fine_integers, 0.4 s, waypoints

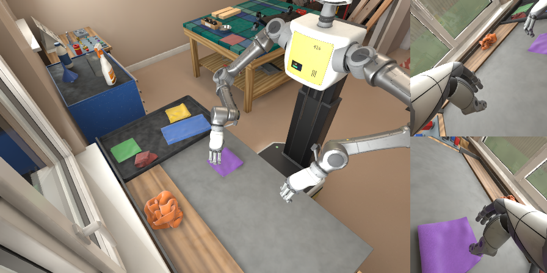R 667 -33 81, 1 0 -100, 76 65 0, 59, tips 12 13 134, 25 88 135, 7 89 135, -11 89 131. L 616 375 201, 0 0 -100, -94 33 0, 30, tips 15 -28 135, 24 -74 136, 6 -74 135, -11 -74 132. Base. Camera 1142 609 1061, -37 -59 -72, -81 59 -7
66692,-3295,8124,13119,28501,52,5900,1247,1326,13386,2501,8817,13548,671,8875,13506,-1143,8875,13108,61612,37529,20122,18150,-25619,42,2987,1476,-2769,13455,2437,-7393,13551,608,-7357,13515,-1131,-7399,13156,0,0,0

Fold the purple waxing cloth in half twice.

66194,-3300,8204,8771,30165,26,5926,1252,1326,13388,2501,8836,13549,670,8859,13504,-1141,8893,13109,61605,37535,20130,18151,-25619,42,2982,1485,-2769,13459,2435,-7396,13549,606,-7361,13511,-1129,-7331,13126,4,-6,-1
